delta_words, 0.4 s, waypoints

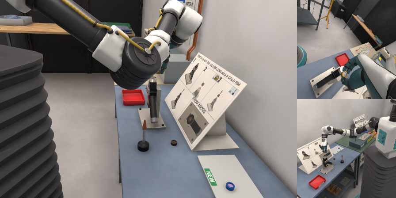R 57 265 825, -2 100 2, -62 -3 78, 15, tips 15 31 124, 24 62 125, 6 60 125, -10 43 56, -22 42 51. Base. Camera 507, 3 43 90, 100 -6 0

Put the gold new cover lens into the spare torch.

R left 20 down 8 away 35 ccw 1 close 15t502514496i498492497m500496498r500500500l500500500 B500500500
